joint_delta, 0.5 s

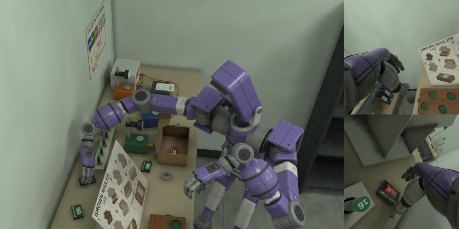R joints 98 76 -96 55 141 -55 -105, 495 -554 54, 25 -17 -95, 54 84 0, 94, tips 15 -7 124, 21 101 125, 4 102 125, -12 101 122. L joints 100 33 -40 124 56 -93 43, 487 39 378, 33 -18 -93, -82 44 -37, 40, tips 15 -19 125, 21 -74 125, 4 -74 125, -12 -75 121. Torso joints 457. Base. Camera 1267 471 1425, -64 -45 -62, -61 79 5

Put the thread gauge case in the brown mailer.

R466489507476536510493482t500511500i500489500m500489500r500489500 L500500500500500500500501i500501501m500500500r500500500 B500500500
